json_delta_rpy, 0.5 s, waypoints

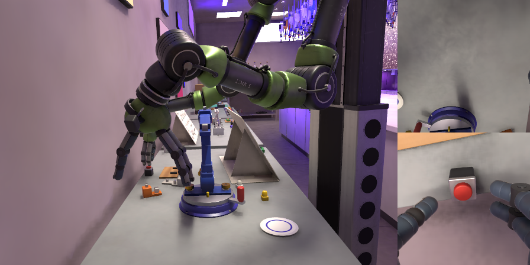R 553 -392 72, 11 -5 -99, 39 92 0, 51, tips 0 -35 145, 12 33 147, -12 33 147. L 601 320 233, 0 0 -100, 86 -50 0, 126, tips 0 75 145, 12 -74 147, -12 -74 147. Base. Camera 643 881 415, -24 -95 -18, -97 25 -4

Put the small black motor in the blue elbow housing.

{"right": {"position": {"x": 4.8, "y": -3.9, "z": -45.0}, "rotation": {"roll": -0.3, "pitch": -0.4, "yaw": -0.5}, "grip": 0.41, "thumb": {"thumb_x": 0.0, "thumb_y": -0.3, "thumb_z": 0.0}, "index": {"index_x": 0.0, "index_y": 0.3, "index_z": 0.0}, "middle": {"middle_x": 0.0, "middle_y": -0.6, "middle_z": 0.0}}, "left": {"position": {"x": 0.2, "y": 0.0, "z": -0.2}}, "base": {"forward": 0.0, "left": -0.1, "turn_left": 0.0}}
